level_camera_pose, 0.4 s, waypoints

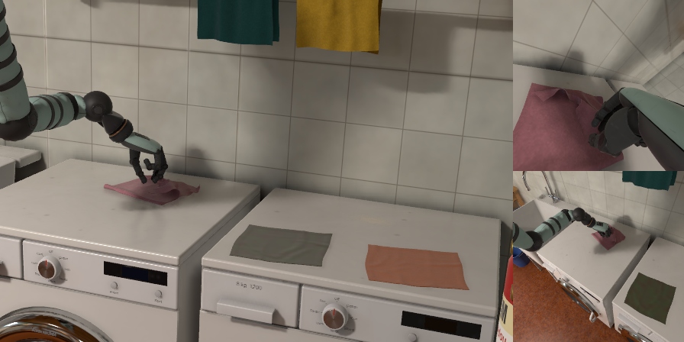R -250 576 1901, 10 99 4, 93 -11 35, 11, tips 15 34 124, 22 60 126, 5 60 125, -11 40 66, -27 38 60. Base. Camera 621, 1 28 96, 100 -5 0
R437644725510599504593489535011t500500500i500500500m500500500r500500500l500500500 B500500500

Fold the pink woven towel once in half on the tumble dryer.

R437651725510599503593489534012
